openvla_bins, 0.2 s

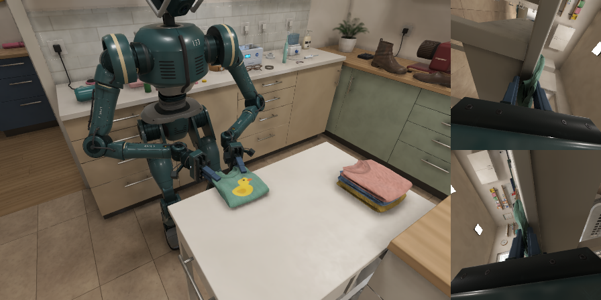R -30 103 856, 71 47 -52, -6 78 62, 8. L 62 87 907, 24 63 -74, 7 -77 -64, 28. Base. Camera 1402, 0 -82 -57

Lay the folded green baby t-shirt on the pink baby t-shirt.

128 128 128 128 128 128 12 128 131 130 128 128 127 120 128 128 128
